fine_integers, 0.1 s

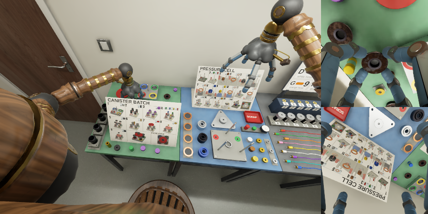R 750 -214 1236, 0 0 -100, 0 100 0, 195, tips 0 -110 179, 109 0 179, 0 109 179, -109 0 179. L 641 404 904, 0 0 -100, 86 51 0, 48, tips 0 34 178, 33 0 177, 0 -33 177, -34 0 178. Base. Camera 107 23 1720, 54 18 -82, 31 -95 0
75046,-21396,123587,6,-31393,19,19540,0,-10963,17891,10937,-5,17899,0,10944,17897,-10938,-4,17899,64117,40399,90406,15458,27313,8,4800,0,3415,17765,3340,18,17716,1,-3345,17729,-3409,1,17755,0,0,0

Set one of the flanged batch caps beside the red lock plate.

75053,-21381,123586,6,-31390,19,19540,0,-10955,17894,10935,-12,17901,0,10935,17901,-10935,-12,17901,64563,42300,91067,16758,26547,-11,3313,0,2244,17241,1599,6,16905,3,-1571,16914,-1560,-15,16925,-9,9,3
